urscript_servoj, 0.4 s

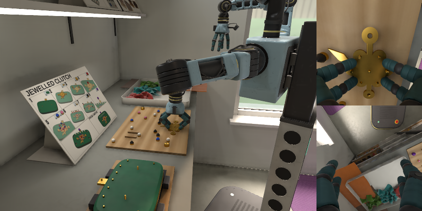R joints -1 140 24 115 -37 84 124, 365 -248 327, 0 0 -100, 0 100 0, 112, tips 19 -66 131, 19 66 131, -19 66 131, -19 -66 131. L joints 85 71 -109 132 -107 74 -88, 341 240 8, 0 0 -100, -88 -48 0, 39, tips 19 28 113, 19 -27 112, -19 -28 113, -19 28 112. Torso joints 631. Base. Camera -167 1001 476, 58 -73 -36, -78 -62 0
servoj([-0.0208, 2.4396, 0.4199, 2.0039, -0.6432, 1.4712, 2.1604]) # right
rq_move(0) # right
set_thumb([0.019, -0.066, 0.131]) # right
set_index([0.019, 0.066, 0.131]) # right
set_middle([-0.019, 0.066, 0.131]) # right
set_ring([-0.019, -0.066, 0.131]) # right
servoj([1.4888, 1.2411, -1.8966, 2.2953, -1.8683, 1.2862, -1.5418]) # left
rq_move(166) # left
set_thumb([0.019, 0.028, 0.113]) # left
set_index([0.019, -0.027, 0.112]) # left
set_middle([-0.019, -0.028, 0.113]) # left
set_ring([-0.019, 0.028, 0.112]) # left
set_torso([0.631])
set_base([0.000, 0.000, 0.0000])

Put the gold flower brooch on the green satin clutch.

servoj([-0.0219, 2.4406, 0.4207, 2.0025, -0.6427, 1.4715, 2.1601]) # right
servoj([1.4681, 1.2319, -1.8931, 2.3232, -1.8933, 1.2898, -1.3596]) # left
rq_move(199) # left
set_thumb([0.019, 0.026, 0.112]) # left
set_index([0.019, -0.020, 0.109]) # left
set_middle([-0.019, -0.022, 0.111]) # left
set_ring([-0.019, 0.020, 0.109]) # left
set_base([0.000, 0.000, 0.0002])
